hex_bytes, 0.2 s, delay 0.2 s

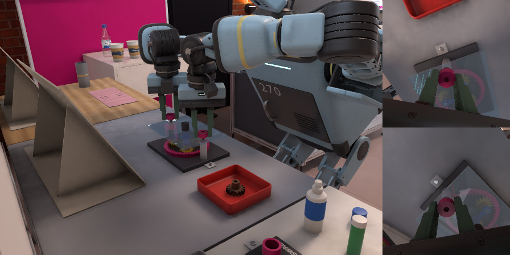R -75 328 896, 0 100 0, 100 0 -1, 26. L 16 327 760, 0 100 0, -100 0 0, 25. Base. Camera 413, -2 38 92, 100 4 0

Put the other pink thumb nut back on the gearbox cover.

8008008008007FDCFDDF78037ED8017FE802CF9E14800800800
